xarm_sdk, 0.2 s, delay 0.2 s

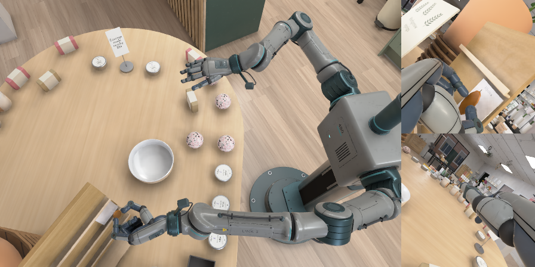R 584 -274 177, 49 -5 -87, 86 -8 50, 0, tips 65 96 80, 23 118 112, 4 93 116, -14 119 113, -35 108 94. L 872 151 270, 75 -66 -8, -66 -74 -14, 1, tips 18 -31 105, 18 -63 105, 7 -32 69, -8 -29 64, -17 -31 57. Camera 680 315 1037, -7 -42 -90, -99 16 0
right.set_servo_cartesian([584.1, -273.9, 177.1, 150.2, 0.2, 84.4])
right.set_gripper_position(0)
right.move_thumb(64.6, 96.0, 80.0)
right.move_index(22.9, 117.6, 112.4)
right.move_middle(4.5, 92.7, 115.8)
right.move_ring(-13.8, 119.4, 112.7)
right.move_little(-34.9, 107.7, 94.1)
left.set_servo_cartesian([872.4, 151.4, 270.4, -119.7, -81.0, -101.9])
left.set_gripper_position(11)
left.move_thumb(18.0, -31.1, 104.8)
left.move_index(18.2, -62.5, 104.9)
left.move_middle(6.6, -32.3, 69.5)
left.move_ring(-7.6, -28.6, 64.2)
left.move_little(-17.1, -30.9, 56.8)

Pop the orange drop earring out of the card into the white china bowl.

right.set_servo_cartesian([583.9, -273.2, 177.5, 150.2, 0.3, 84.4])
right.move_thumb(64.6, 95.8, 79.5)
right.move_index(22.8, 117.8, 112.4)
right.move_middle(4.5, 92.4, 115.9)
right.move_little(-35.1, 108.0, 94.3)
left.set_servo_cartesian([871.9, 153.1, 270.1, -119.6, -81.0, -102.0])
left.set_gripper_position(1)
left.move_thumb(18.3, -34.8, 102.3)
left.move_index(19.2, -56.4, 101.9)
left.move_middle(6.6, -31.9, 70.2)
left.move_ring(-7.8, -28.3, 63.7)
left.move_little(-16.8, -31.0, 57.3)
